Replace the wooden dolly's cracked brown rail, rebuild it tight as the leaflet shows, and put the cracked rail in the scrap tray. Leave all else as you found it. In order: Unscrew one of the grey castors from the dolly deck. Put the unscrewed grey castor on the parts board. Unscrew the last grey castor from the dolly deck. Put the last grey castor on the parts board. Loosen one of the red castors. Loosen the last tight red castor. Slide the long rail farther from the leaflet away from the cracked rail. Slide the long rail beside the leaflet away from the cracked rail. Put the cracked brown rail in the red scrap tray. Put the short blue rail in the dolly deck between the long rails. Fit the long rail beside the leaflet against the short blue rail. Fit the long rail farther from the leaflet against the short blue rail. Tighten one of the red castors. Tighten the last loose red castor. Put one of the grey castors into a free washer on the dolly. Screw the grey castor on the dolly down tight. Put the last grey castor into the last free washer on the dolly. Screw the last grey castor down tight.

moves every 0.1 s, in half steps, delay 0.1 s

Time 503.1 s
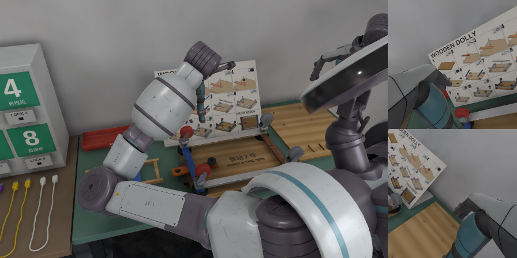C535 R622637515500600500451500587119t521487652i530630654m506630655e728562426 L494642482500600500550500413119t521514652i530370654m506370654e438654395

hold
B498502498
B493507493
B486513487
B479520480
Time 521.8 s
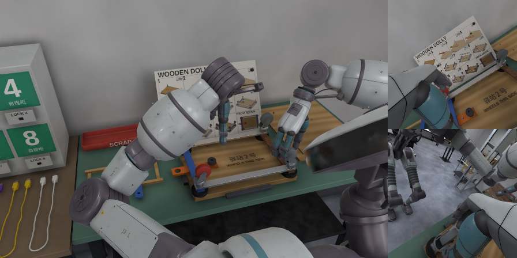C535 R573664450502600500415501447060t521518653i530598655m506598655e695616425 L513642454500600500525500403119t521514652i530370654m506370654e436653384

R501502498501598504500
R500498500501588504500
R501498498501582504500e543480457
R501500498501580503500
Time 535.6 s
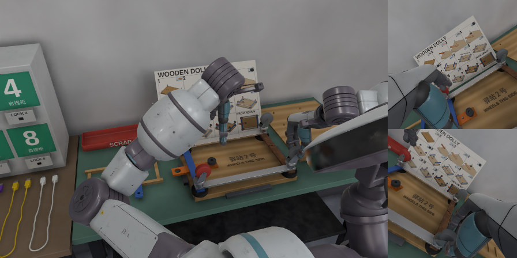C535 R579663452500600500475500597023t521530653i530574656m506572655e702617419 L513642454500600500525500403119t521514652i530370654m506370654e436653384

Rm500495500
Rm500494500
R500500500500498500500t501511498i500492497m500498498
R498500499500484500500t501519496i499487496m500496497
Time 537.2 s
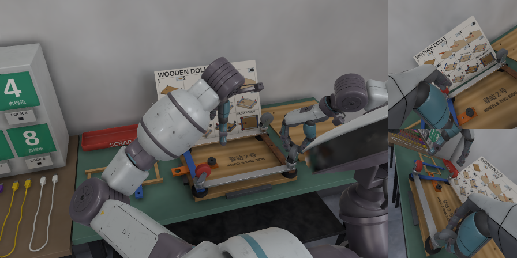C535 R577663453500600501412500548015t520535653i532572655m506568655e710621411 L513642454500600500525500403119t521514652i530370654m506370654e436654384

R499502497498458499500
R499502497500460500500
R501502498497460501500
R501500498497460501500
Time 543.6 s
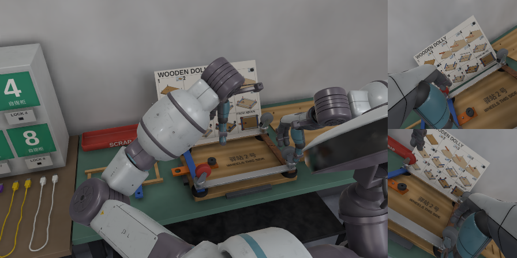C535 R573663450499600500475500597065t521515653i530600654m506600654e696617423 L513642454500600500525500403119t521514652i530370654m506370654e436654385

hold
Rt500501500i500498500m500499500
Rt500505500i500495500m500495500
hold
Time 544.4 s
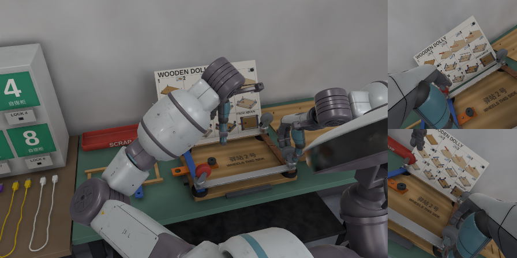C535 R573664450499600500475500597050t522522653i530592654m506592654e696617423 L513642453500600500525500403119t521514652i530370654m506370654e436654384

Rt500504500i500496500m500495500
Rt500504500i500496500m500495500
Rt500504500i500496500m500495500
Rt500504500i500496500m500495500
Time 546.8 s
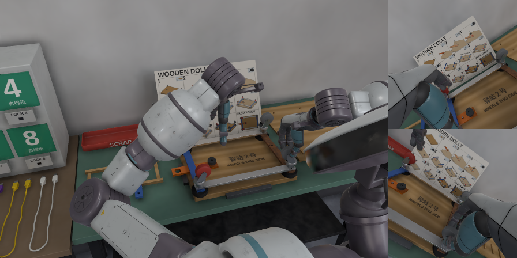C535 R573663450500600500475500597017t522543652i530584654m506578654e696616423 L513642453500600500525500403119t521514652i530370654m506370654e436654384

R499500497500470500500t503524491i500484495m500491496
R501502496500462500500
R501502496500460500500
R501502496499458502500
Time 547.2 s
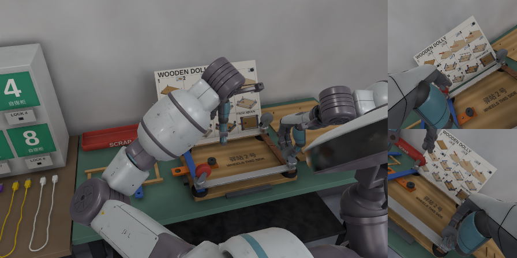C535 R574663449500600500456500590016t520544652i530583654m505577654e701618419 L513642453500600500525500403119t521514652i530370654m506370654e436654384

R503502497499458502500
R503502497499460502500e527502473
R503502499499460502500
R503502499499460502500
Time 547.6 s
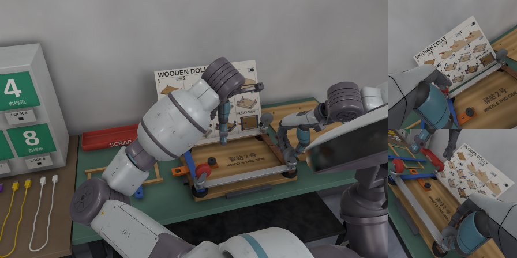C535 R574663448501600500435500576016t520544652i530583654m505577654e706619415 L513642453500600500525500403119t521514652i530370654m506370654e436654384

R503502499499460502500
R503502497499460502500
R503500497499460502500
R503500497500460500500
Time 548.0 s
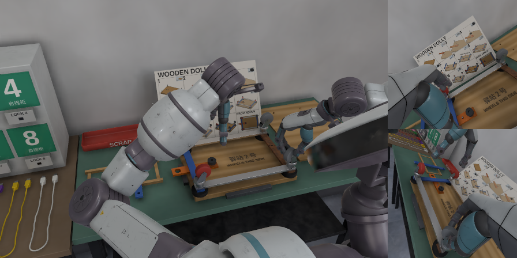C535 R575663448500600500416500555016t521544652i530583654m505577654e709620412 L513642453500600500525500403119t521514652i530370654m506370654e436653384

R503500497500460500500
R503500499499460502500
R504500499499460502500e499504502
R504500499499460502500
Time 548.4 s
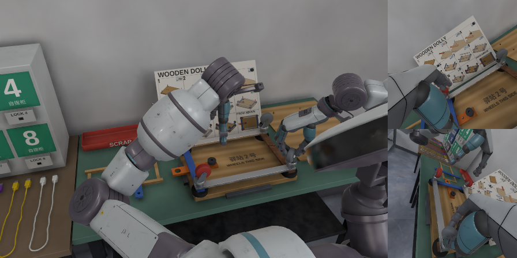C535 R576663447500600500404500529015t521544652i530583654m505577654e709622411 L513642454500600500525500403119t521514652i530370654m506370654e436653384

R503500499498460499500
R504500499498460499500t505522492i500484495m501491497
R504500499500458500500
R504500499500460500500e485504514
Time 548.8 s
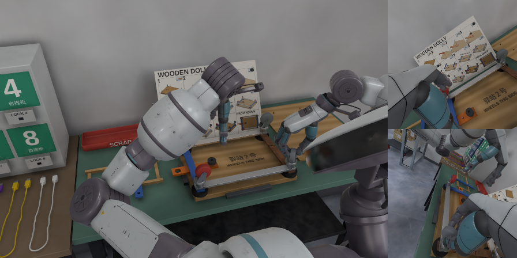C535 R577663447500600500400500497015t521544652i530583654m505577654e707624414 L513642454500600500525500403119t521513652i530370654m506370654e436654384

R504500499498460499500
R504500499498460499500
R504500499498460499500
R504500499498460499500
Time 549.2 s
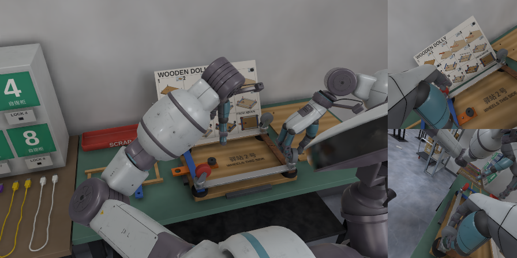C535 R577663447500600500404500472015t521544652i530583654m506577654e704624417 L513642453500600500525500403119t521514652i530370654m506370654e436653384

R504500499499460497500e473500525
R504500499501460498500
R504500499501460498500
R504500501498460499500
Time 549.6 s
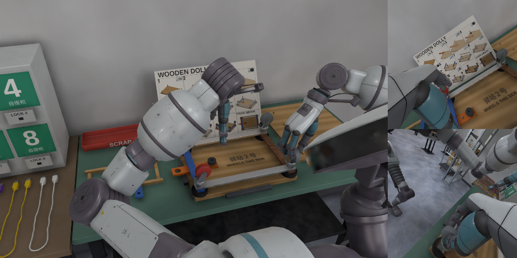C535 R578663448500600500416500447015t521544652i530582654m506577654e699625421 L513642454500600500525500403119t521514652i530370654m506370654e436654384

R504500501498460499500
R504500501499460497500e464500527
R503500503501460498500
R503500503501460498500
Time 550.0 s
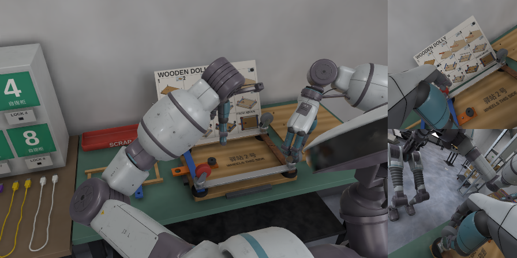C535 R579663448499600500437499423015t521544652i530582654m506577654e691627427 L513642454500600500525500403119t521514652i530370654m506370654e436654384

R503500503501460498500
R503500503499460497500t503519494i499486496e463496524
R503500503499460497500t504522492i499484495
R503500503501460498500t503516495i500488497m501493497
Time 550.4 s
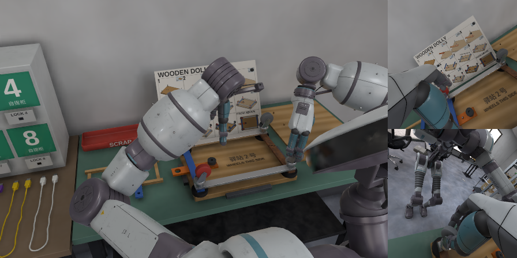C535 R580663449499600500461499408015t521544652i529582654m506577654e684627432 L513642454500600500525500403119t521514652i530370654m506370654e436654384

R503500505501460498500
R503500505501460498500t504519493i500486496m501492496
R501500504501460498500t504517495i499488497m500493497e465492518
R501498504501460498500t503514496i499490497e470470516
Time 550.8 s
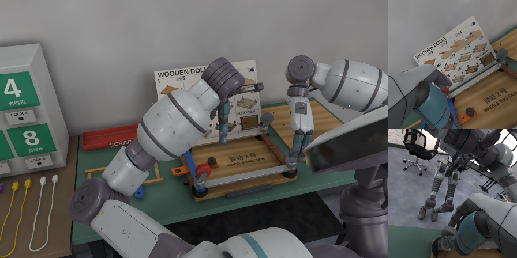C535 R580663450500600500489500401015t521544652i530582654m506577654e677627436 L513642453500600500525500403119t521514652i530370654m506370654e436654384

R501498504501460498500t503515495i500489497e473450513
R501498504501460498500e474440511
R501498504500462500500t504518494i500487496m501492496e474438509
R501500503500474500500t504520493i500485496m501491496
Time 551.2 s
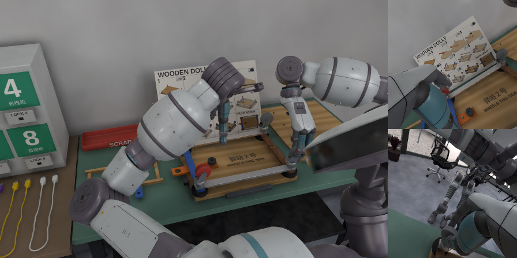C535 R580663451500600500514500401015t521544652i529582654m506577654e673619438 L513642454500600500525500403119t521514652i530370654m506370654e436654384

Rt504522492i500484495
hold
hold
Rt503518494i500488497m500493497
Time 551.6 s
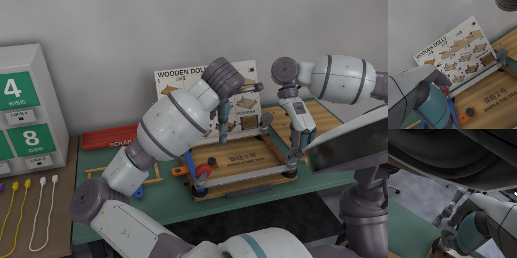C535 R580663451500600500525500403016t521543652i530582654m506577654e671615439 L513642454500600500525500403119t521514652i530370654m506370654e436654385

Rt501507498i500495499m500497499
Rt500499500i500501500m500501500
hold
Rt500499500i500501500m500502500
hold
Rt501498500i500502500m500503500
R500500500t501491500i500507500m500507500
Rt501484500i500512500m500510500
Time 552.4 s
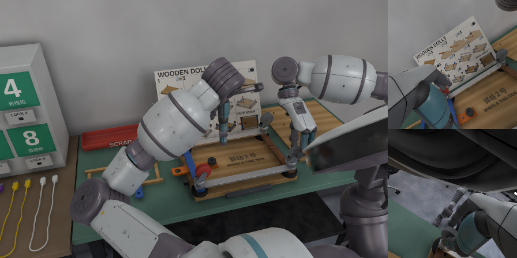C535 R580663451500600500525500403021t521540652i530585654m506580654e671615439 L513642453500600500525500403119t521514652i530370654m506370654e436654385

Rt500481500i500513500m500512500
Rt500485500i500512500m500512500
Rt500489500i500511500m500512500
Rt500491501i500509500m500510500
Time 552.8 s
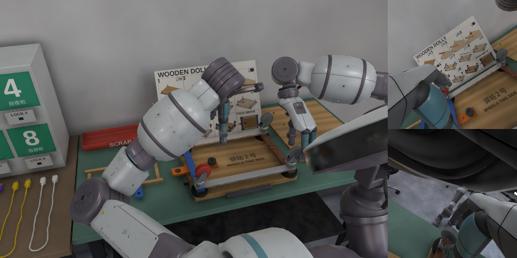C535 R580663451500600500525500403058t521520653i530602654m506596654e671615439 L513642453500600500525500403119t521514652i530370654m506370654e436654385

hold
Ri500501500
Rt500499500i500499500
Ri500498500
Ri500497500
Ri500497500
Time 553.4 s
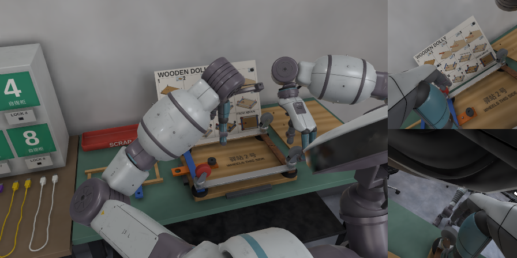C535 R580663451500600500525500403069t521514653i530605654m506602654e671615439 L513642453500600500525500403119t521514652i530370654m506370654e436654385

Ri500497500
Re498492499
R498506499e498488499
R494512498500504500500e501480498
R495512496500538500500e521478488
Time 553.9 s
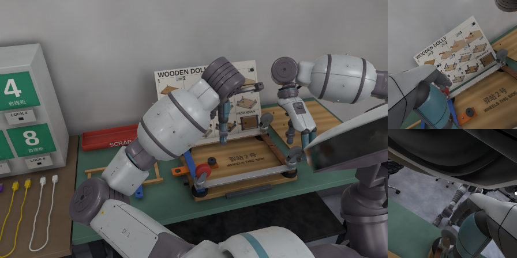C535 R579664451500600500524500403068t521514653i530602654m506602654e671613439 L513642453500600500525500403119t521514652i530370654m506370654e436654384

R498502499500578500500
R504498501500602500500
R507504498499608502500
R502500501499608504500e598508440
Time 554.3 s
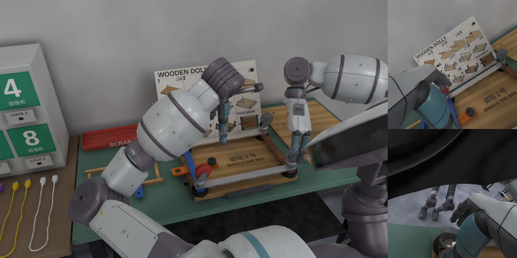C535 R579665451502600501463501407068t521514653i530602654m506602654e684612432 L513642453500600500525500403119t521514652i530370654m506370654e436653383

R500498500499608504500
R501498498501608504500e593496429 Le501502504
R501496498501608503500
R503498499501600504500
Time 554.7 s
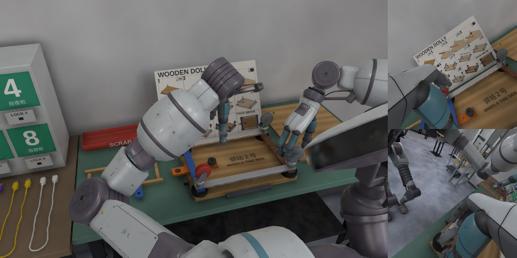C535 R579665451502600500413502450068t521514653i530602654m506602654e697612422 L513642454500600500525500403119t521514652i530370654m506370654e436654384

R501498498501590504500e561488439
R501500498503582505500
R499498497503578503500
R499498497501576503500
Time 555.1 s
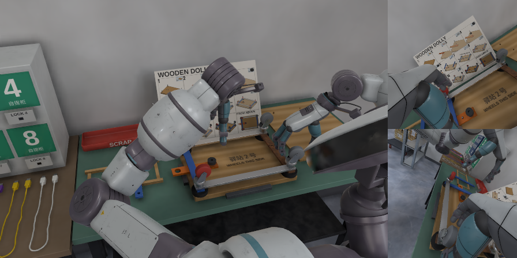C535 R579665451501600499401501511068t521514653i530602654m506602654e709609411 L513642454500600500525500403119t521514652i530370654m506370654e436654384

R500498500501574503500e514486481
R500500500502574501500
R501500498502574501500e496514507
R499502497502578501500e483542526
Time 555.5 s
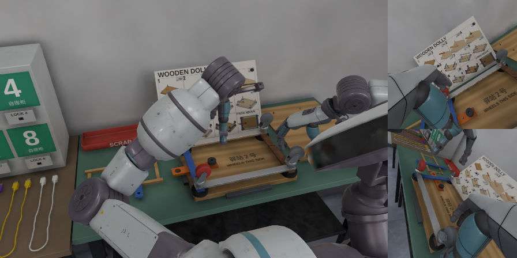C535 R579664451500600499419501559068t521514653i530602654m506602654e712607407 L513642453500600500525500403119t521514652i530370654m506370654e436653384

R500500500502586501500e466536542 Le503504505
R497498501503592499500
R498498499503598499500
R496498499503592497500e412474573
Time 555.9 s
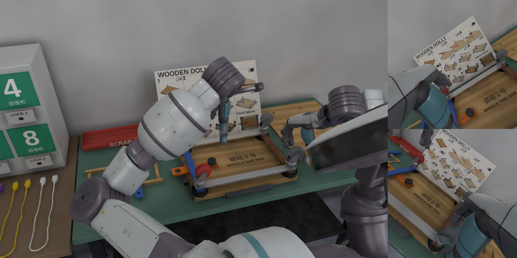C535 R579665451499600499468501595068t521514653i530602654m506602654e706612414 L513642454500600500525500403119t521514652i530370654m506370654e436654384

R497498501503560497500
R499498502
hold
hold
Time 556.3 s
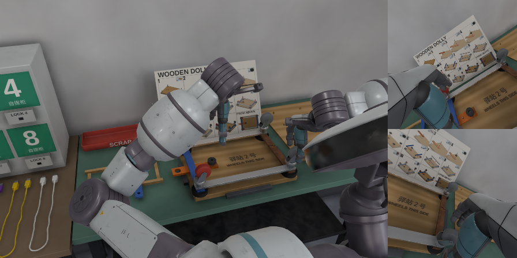C535 R579664451499600500503500600068t521514653i530602654m506602654e695609423 L513642454500600500525500403119t521514652i530370654m506370654e436654384

hold
hold
R498500499
R498500499
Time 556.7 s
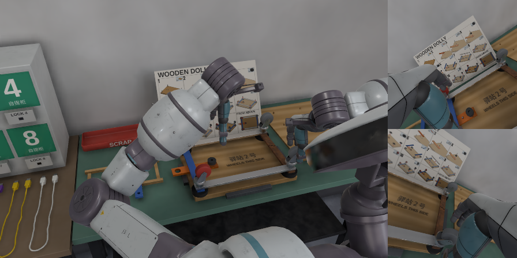C535 R579664451500600500503500600068t521514653i530602654m506602654e695609424 L513642453500600500525500403119t521514652i530370654m506370654e436654384

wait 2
Rt500502500i500498500m500498500
Rt500505500i500495500m500495500
Ri500495500
Rt500504500i500495500m500495500
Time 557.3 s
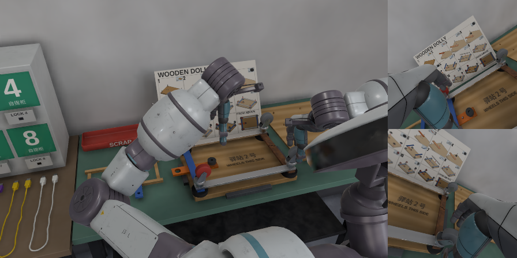C535 R579664451500600500503500600060t521517653i530598654m506598655e694609424 L513642453500600500525500403119t521514652i530370654m506370654e436654384

Rt500504500i500495500m500495500
Rt500504500i500495500m500495500
Rt500504500i500495500m500495500
Rt500504500i500495500m500495500
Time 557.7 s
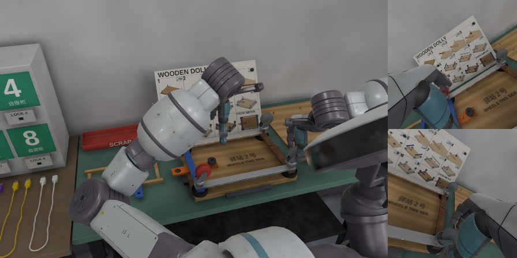C535 R579664451500600500503500600050t522522653i530592654m506592654e694609424 L513642453500600500525500403119t521514652i530370654m506370654e436654384

Rt500504500i500496500m500495500
Rt500504500i500496500m500495500
Rt500504500i500496500m500495500
Rt500505500i500496500m500495500
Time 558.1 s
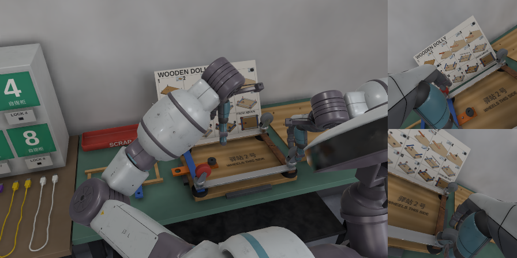C535 R579664451500600500503500600040t522526653i530587654m506586654e694609424 L513642453500600500525500403119t521514652i530370654m506370654e436654384

Rt500505500i500496500m500495500
Rt500505500i500496500m500495500
Rt500505500i500496500m500495500
Rt500505500i500496500m500495500
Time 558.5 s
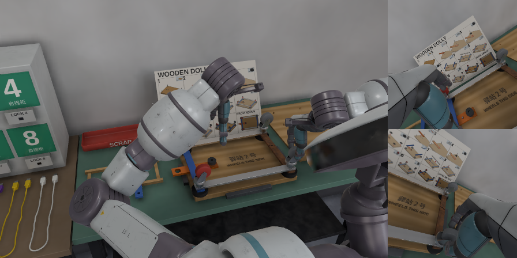C535 R579664451500600500503500600029t522532653i530582654m506580655e694609424 L513642453500600500525500403119t521514652i530370654m506370654e436654384

Rt500505500i500496500m500495500
Rt499505500i500496500m500495500
Rt499500499i500496500m500500499
Ri500495500m500501499
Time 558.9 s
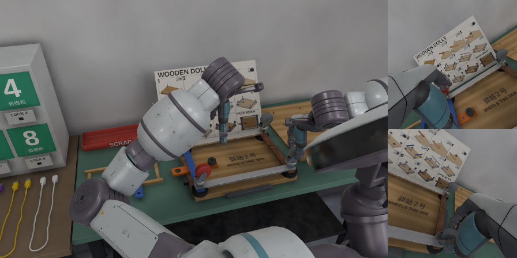C535 R579664451500600500503500600023t522535654i530579655m506577655e694609424 L513642453500600500525500403119t521514652i530370654m506370654e436654384

Rt500508498i500497499m500496498
Rt502519496i500492497m500492498
Rt502525494i500488496m500491498
Rt502522494i500489496
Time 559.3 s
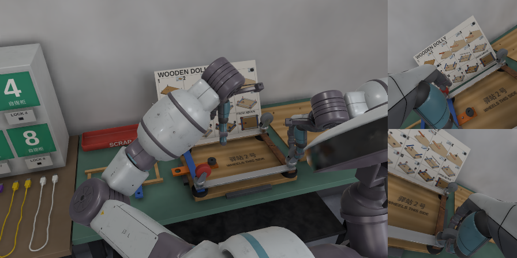C535 R579664450500600501502499600019t522537653i530576654m506576654e694609424 L513642453500600500525500403119t521514652i530370654m506370654e436654384

Rt502524493i499488496m501491497
R501502504498490499500t503527491i499486495m501490496
R501502504498476499500t503528490i499486495
R501502504500464500500
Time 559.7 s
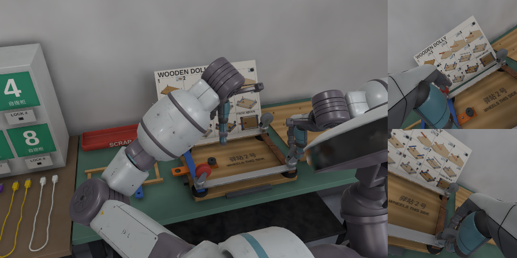C535 R579664451500600500498500600018t522537653i530575654m506576654e695609424 L513642453500600500525500403119t521514652i530370654m506370654e436654384

R501502504499460502500
R500502506499460502500e542508467
R500502506499460502500
R500502506499460502500
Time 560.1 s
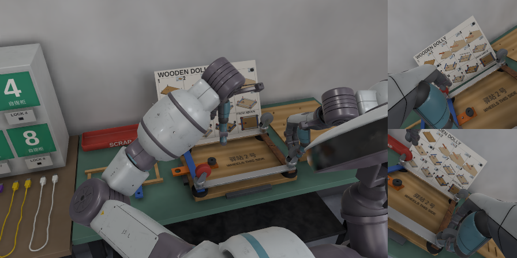C535 R579664451500600501467499595018t522537653i530575654m506575654e703611417 L513642453500600500525500403119t521514652i530370654m506370654e436654384

R500502508497458501500
R500502508497458501500
R498502506499460502500
R500502506500460500500e520504481
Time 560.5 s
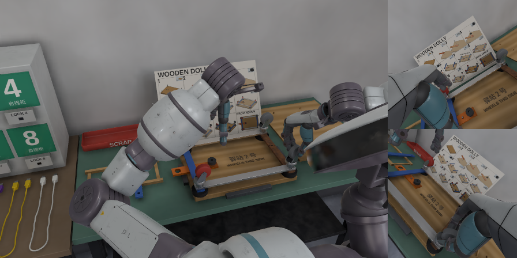C535 R578664452500600500442500581018t522537653i530575654m506575654e708614412 L513642453500600500525500403119t521514652i530370654m506370654e436654384

R500502506500460500500
R498502508499460502500
R498502508499460502500
R498502506498460499500
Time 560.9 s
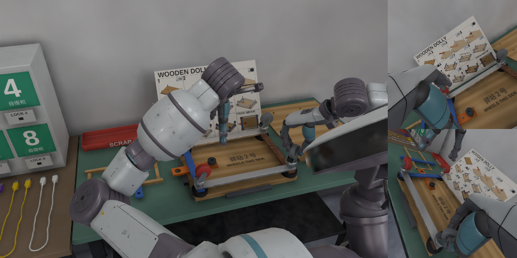C535 R578664452500600501421499562017t523537653i530575654m506575654e711615410 L513642453500600500525500403119t521514652i530370654m506370654e436654384

R496502507498460499500
R496502505498460499500e497498503
R496500505499460502500
R496500505500460500500
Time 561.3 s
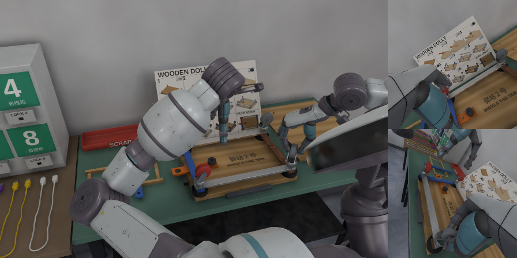C535 R577664453500600500407500537017t523537653i530575654m506575654e710615410 L513642453500600500525500403119t521514652i530370654m506370654e436653384

R496500505500460500500t501528490m501490495
R496500505500458500500
R496500505498458499500
R496500505498460499500
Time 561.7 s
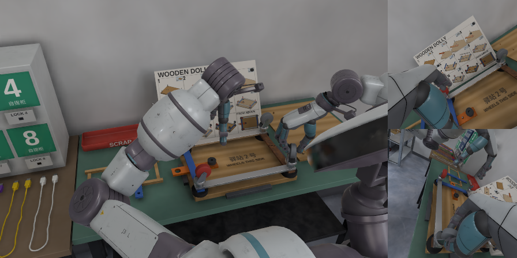C535 R577664453500600500401500513017t523537653i530575654m506575654e709617412 L513642453500600500525500403119t521514652i530370654m506370654e436654384

R494500505500460500500e478502523
R495500503500460500500
R495500503500460500500
R495500503498460499500
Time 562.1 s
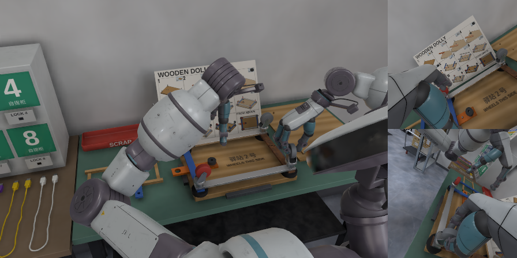C535 R576664453500600500401500485017t523537653i530575654m506575654e705618416 L513642453500600500525500403119t521514652i530370654m506370654e436654384

R495500503500460500500
R495500503501458498500e466502529
R495500503501458498500
R493500502500460500500
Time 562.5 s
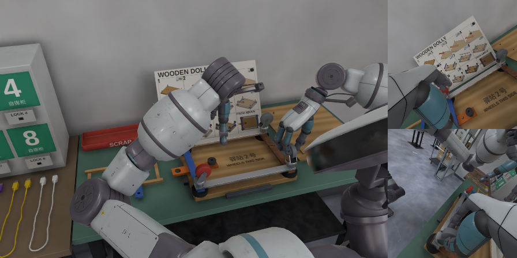C535 R576664453500600500411500454017t523537653i530575654m506575654e698619422 L513642453500600500525500403119t521514652i530370654m506370654e436654384

R493500502500460500500t499527490
R493500502501460498500e461502530
R494502500501458498500
R494502500501458498500
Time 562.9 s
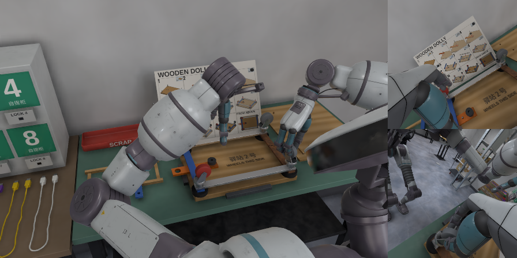C535 R575664452500600500425500434017t523538653i530575654m506575654e693621426 L513642453500600500525500403119t521514652i530370654m506370654e436654384

R493502502500460500500e458498527
R493502502500460500500
R494502500501460498500
R494502500501458498500
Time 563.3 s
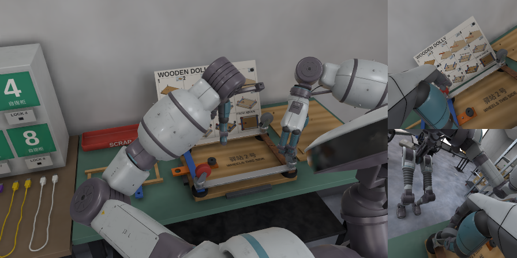C535 R575664452499600500450500414017t523538653i530575654m506576654e684621432 L513642453500600500525500403119t521514652i530370654m506370654e436654384

R494500500501458498500e459496523
R494500498500460500500
R494500498500460500500
R494498498501458498500
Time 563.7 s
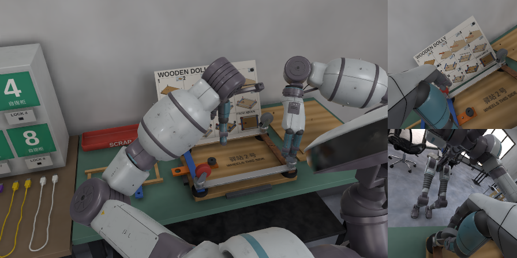C535 R574664451499600499476499403017t523538653i530575654m506576654e677621436 L513642453500600500525500403119t521514652i530370654m506370654e436654384

R494498498501458498500e463492518
R496498499503470499500
R496498501502486501500t498526491m500488495
hold
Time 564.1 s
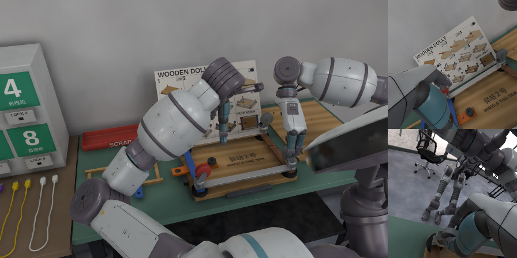C535 R574664451500600500496500400017t523538653i530576654m506576654e672621439 L513642453500600500525500403119t521514652i530370654m506370654e436654384

R496498501500498500500
hold
Rt498525491i500486495
Rt499512497i500493498m500494498
